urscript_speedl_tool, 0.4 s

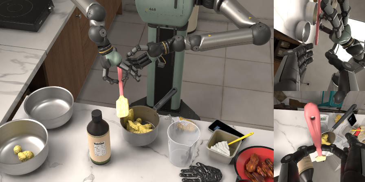R -68 1131 1305, 39 88 -27, 92 -40 -1, 11, tips 0 -17 130, 23 77 145, 0 11 131, -23 78 145. L -31 1095 1423, -94 12 -32, -6 -98 -19, 32, tips 0 25 145, 23 -24 146, 0 -24 146, -23 -24 146. Camera 1354, 0 67 74, 100 0 0

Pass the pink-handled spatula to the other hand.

speedl(in_tool([0.000, 0.000, 0.000, 0.00, 0.00, 0.00]), a=5) # right
rq_move(255) # right
set_thumb([0.000, 0.000, 0.000]) # right
set_index([0.000, 0.000, 0.000]) # right
set_middle([0.000, 0.000, 0.000]) # right
set_ring([0.000, 0.000, 0.000]) # right
speedl(in_tool([0.052, -0.031, 0.075, -0.02, 0.00, 0.03]), a=5) # left
rq_move(205) # left
set_thumb([0.000, -0.016, -0.003]) # left
set_index([0.000, 0.008, -0.002]) # left
set_middle([0.000, 0.008, -0.002]) # left
set_ring([0.000, 0.008, -0.002]) # left
